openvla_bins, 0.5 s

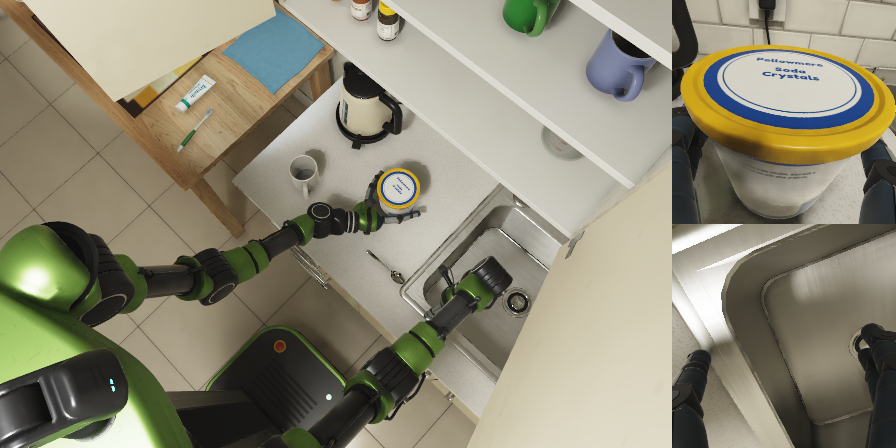R 307 202 1442, 8 20 98, 85 -52 4, 126, tips 0 -75 146, 12 74 147, -12 74 147. L 169 -79 1509, 75 -54 39, 65 71 -26, 126, tips 0 75 146, 12 -74 146, -12 -74 146. Camera 1489, -6 -29 -96

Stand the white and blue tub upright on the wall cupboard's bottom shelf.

128 128 128 128 128 128 255 128 128 128 128 128 128 128 128 128 128 128 128 128 128 128 196 128 114 128 128 145 129 128 144 128
